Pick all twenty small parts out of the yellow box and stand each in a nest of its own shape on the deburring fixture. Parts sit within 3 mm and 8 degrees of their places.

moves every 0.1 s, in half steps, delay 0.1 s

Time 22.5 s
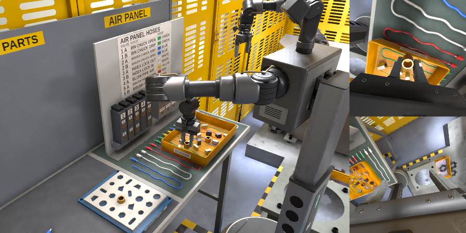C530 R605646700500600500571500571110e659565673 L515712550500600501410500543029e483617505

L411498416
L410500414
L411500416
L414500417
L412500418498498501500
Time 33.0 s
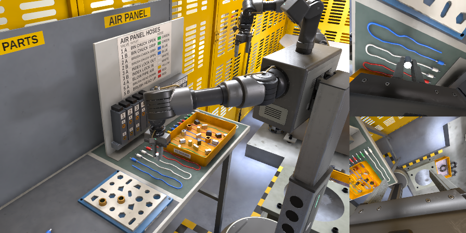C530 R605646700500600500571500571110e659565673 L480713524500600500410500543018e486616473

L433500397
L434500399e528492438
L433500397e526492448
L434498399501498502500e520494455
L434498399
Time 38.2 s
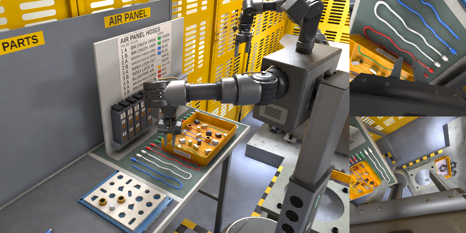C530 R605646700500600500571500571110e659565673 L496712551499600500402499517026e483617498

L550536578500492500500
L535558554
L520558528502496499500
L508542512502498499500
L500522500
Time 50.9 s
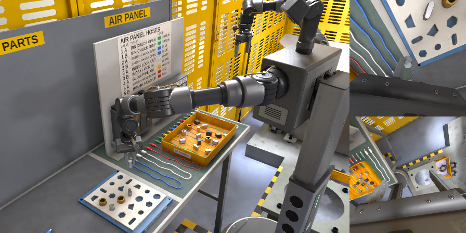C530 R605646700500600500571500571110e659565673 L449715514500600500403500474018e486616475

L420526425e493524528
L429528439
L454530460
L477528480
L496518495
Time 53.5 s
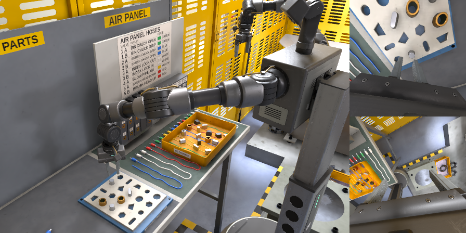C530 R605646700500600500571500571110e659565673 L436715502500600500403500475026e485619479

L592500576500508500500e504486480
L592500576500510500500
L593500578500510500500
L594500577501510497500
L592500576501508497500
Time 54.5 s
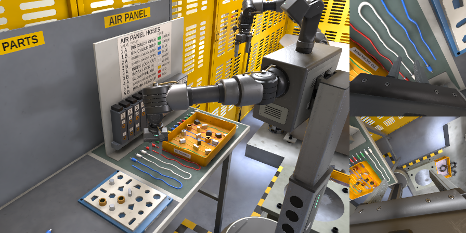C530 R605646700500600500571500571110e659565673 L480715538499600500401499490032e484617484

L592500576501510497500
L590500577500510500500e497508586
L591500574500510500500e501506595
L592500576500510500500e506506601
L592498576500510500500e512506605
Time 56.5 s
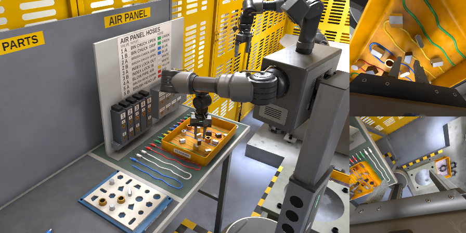C530 R605646700500600500571500571110e659565673 L535724583500600500400500508032e496626545

L501532497
L500526500
L500516500
hold
hold
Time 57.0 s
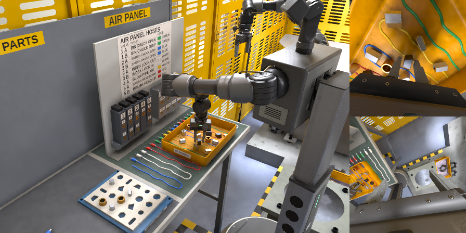C530 R605646700500600500571500571110e659565673 L535730583500600500400500508032e497631545

L502500499500500500467
hold
hold
hold
hold
hold
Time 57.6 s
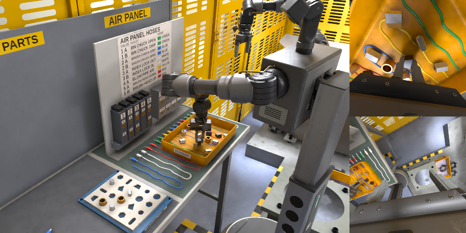C530 R605646700500600500571500571110e659565673 L535730583500600500400500508019e497631545

L500498500
L500486500
L496472497500498500500
L489448485500492500500
L477430471500486500500
L458428449500480500500e462442438
L442442430500474500500e458448416
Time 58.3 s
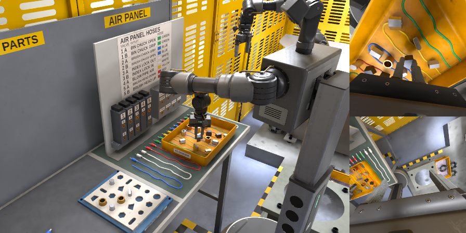C530 R605646700500600500571500571110e659565673 L533721580500600500400500503019e494625542

L431464416500470500500e456462395
L426484409499468498500
L426494409499470498500
L425498407498470501500
L426500409498470501500
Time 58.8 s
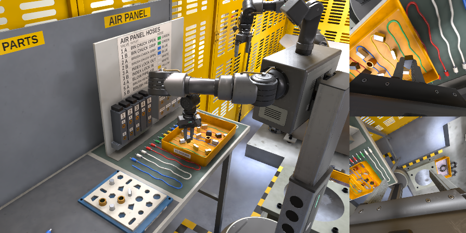C530 R605646700500600500571500571110e659566672 L516713561501600500402501479019e485617517

L426500409498470501500e494490381
L426500409500470500500e502486384
L423500408501470502500
L423500408501470502500
L425500407498470501500
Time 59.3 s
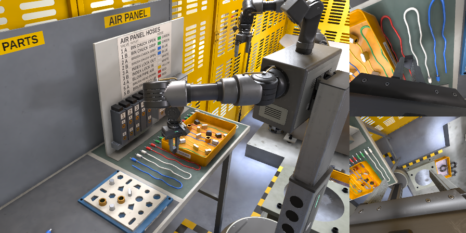C530 R605646700500600500571500571110e659565673 L498713539500600500410500455019e483615488

L426502409498470501500
L426506411500470500500
L426508409500468500500
L426510409500470500500
L426512409501470502500e522500448
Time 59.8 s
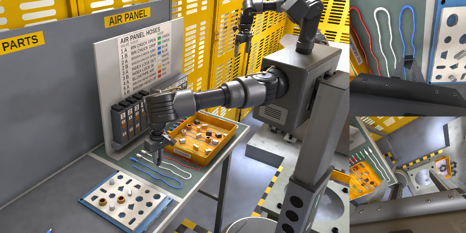C530 R605646700500600500571500571110e660565673 L478714515501600500427500432019e490616462

L426518411499470503500e519498460
L435522420499474503500
L445528431498480501500
L463530456
L482528480500496500500
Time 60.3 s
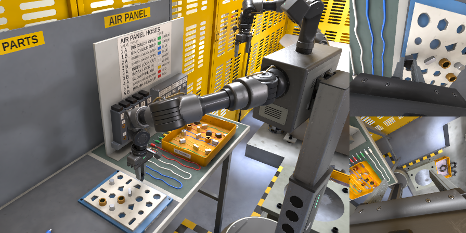C530 R605646700500600500571500571110e660565673 L463719497500600500441500419019e493616456

L496516495
hold
hold
hold
hold
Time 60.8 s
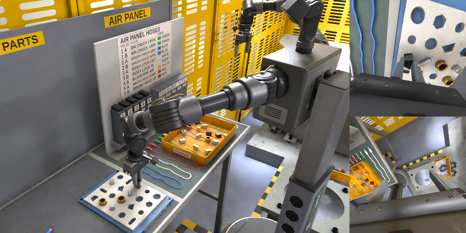C530 R605646700500600500571500571110e660565673 L461723495500600500443500418019e493618457

L500508500
L502514499
L502518499
L500518500
L500516500
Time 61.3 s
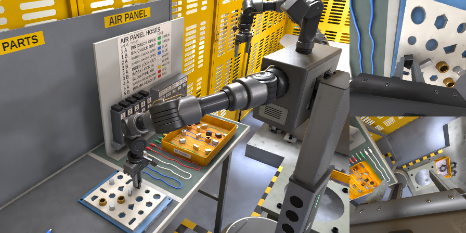C530 R604646700500600500571500571110e660565673 L461725495500600500443500418019e492619457

L502512499501500502510
L500506500501500502508
hold
hold
hold
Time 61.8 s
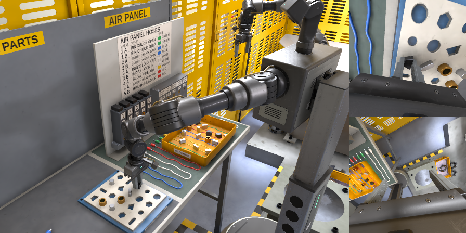C530 R605646700500600500571500571110e660565673 L461728495500600500443500418019e492620458

hold
hold
L502488499
L503472501
L503448505
L505434515500504500500
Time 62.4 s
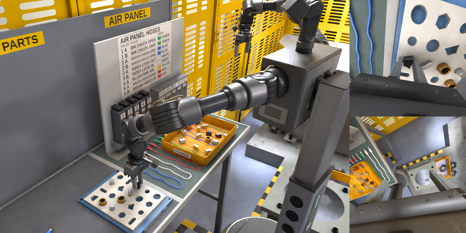C530 R604646700500600500571500571110e660565673 L461725494500600500443500418027e493619457

L522448547500526500500
L539476581499550498511e481488538
L550496605499570498500e470492563
L550500609500578500500
L552500608500584500500
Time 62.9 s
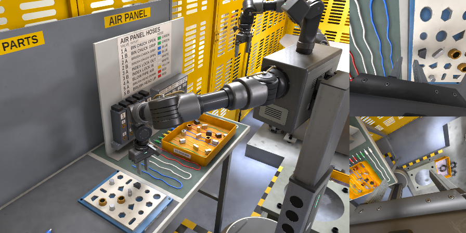C530 R605645700500600500571500571110e660565673 L467716508500600500423500437035e491615461

L552500604500584500500
L552500604500584500500
L553500606500582500500e478494597
L552500608500582500500
L549500607500582500500
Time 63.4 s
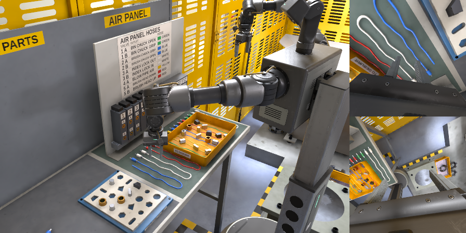C530 R605645700500600500571500571110e659565673 L481716536499600500400499508038e484615487

L551500606499584498500
L552500604500582500500
L552498604500582500500e506492615
L550500605500582500500
L551498606502582499500
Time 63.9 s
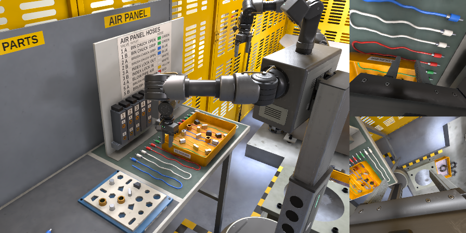C530 R605646700500600500571500571110e659565673 L492716559500600500425500566038e483615508

L552500604502582499500
L551498606500582500500
L550500605500582500500e539494614
L550502605500582500500e549490612
L551506602502580499500
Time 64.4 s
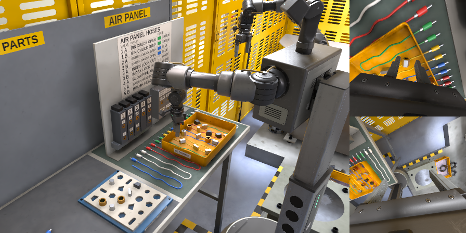C530 R605646700500600500571500571110e659565673 L505716584500600500484500599038e490614535

L545516589500562500500
L535528570500538500500
L518534538501516502500
L504530513
L500520500
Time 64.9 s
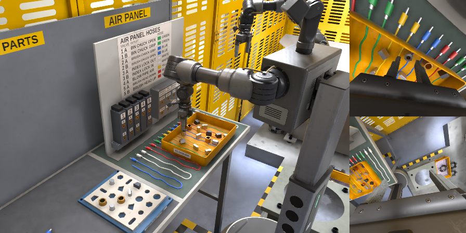C530 R605646700500600500571500571110e659565673 L514721604500600499528501596038e502616555

hold
hold
L500498500
hold
hold
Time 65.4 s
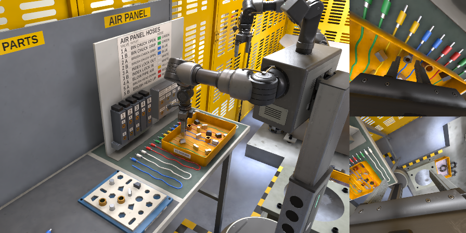C530 R605646700500600500571500571110e659565673 L514724604500600500528500596038e502618555

L499514498
L499528498501500497500
L500534500
L500526500
L500514500
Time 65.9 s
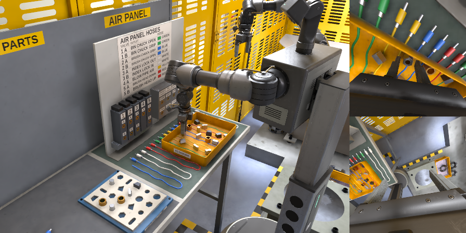C530 R605646700500600500571500571110e659565673 L514728603501600500528500596038e502621555

hold
L500500500
L500500500500500500462
hold
hold
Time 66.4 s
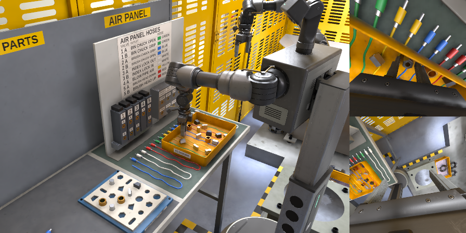C530 R605646700500600500571500571110e659565673 L514730604501600500528500596028e503623556

hold
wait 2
L500496500
L500486500
L498470496500498500500
L490444483500496500500
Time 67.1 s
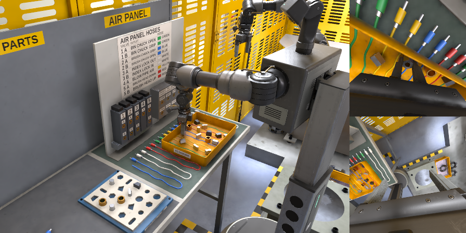C530 R605646700500600500571500571110e659565673 L514728604501600500528500596024e503622556

L477426462500494500500e467438458
L461428437500492500500
L449446416500490500500
L439470401500490500500
L433486397500490500500
